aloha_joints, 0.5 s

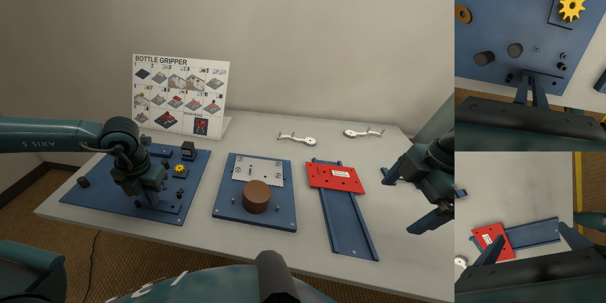R joints 102 69 -100 115 -85 90 -44, 400 -309 937, 0 0 -100, -100 0 0, 110. L joints 109 69 -122 130 -94 75 -120, 335 273 864, 0 0 -100, 1 -100 0, 11. Torso joints 345. Base. Head 12 42. Camera 111 17 1280, 73 15 -67, 21 -98 0
[1.903, 1.210, -2.128, 2.274, -1.640, 1.310, -2.088, 0.10, 1.787, 1.202, -1.740, 2.013, -1.488, 1.569, -0.765, 1.00, 0.345, 0.000, 0.000, 0.000, 0.209, 0.733]

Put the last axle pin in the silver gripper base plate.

[1.923, 1.217, -2.110, 2.280, -1.613, 1.335, -2.093, 0.00, 1.787, 1.203, -1.740, 2.013, -1.488, 1.569, -0.765, 1.00, 0.345, 0.000, 0.000, 0.000, 0.209, 0.733]
